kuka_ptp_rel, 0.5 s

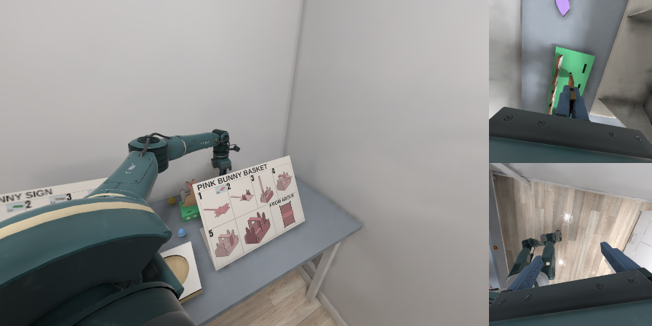R joints 26 127 -4 117 131 -95 19, 274 -395 418, 0 0 -100, 0 -100 0, 110. L joints 86 61 -97 53 -85 80 -31, 507 554 138, 0 0 -100, -38 -93 0, 6. Torso joints 436. Base. Head 41 30. Camera 97 60 589, 65 57 -50, 66 -75 0

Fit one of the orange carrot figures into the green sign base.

L: PTP_REL {A1 -1.44, A2 -0.76, A3 0.03, A4 -1.18, A5 0.37, A6 -1.30, A7 -0.48}
L: GRIP(0.0)
